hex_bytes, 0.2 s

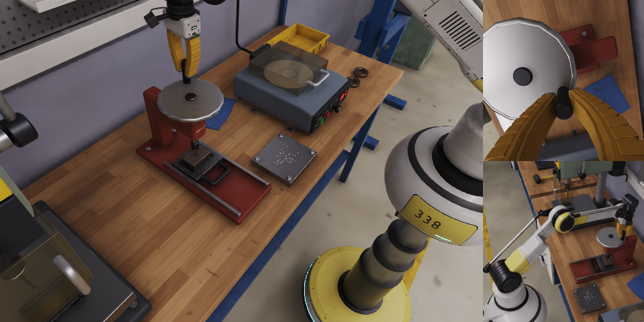R -133 527 791, -1 100 0, -74 -1 68, 16. Camera 1720, 3 75 66, 100 -4 0

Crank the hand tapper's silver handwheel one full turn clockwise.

7337167F9800800800F85
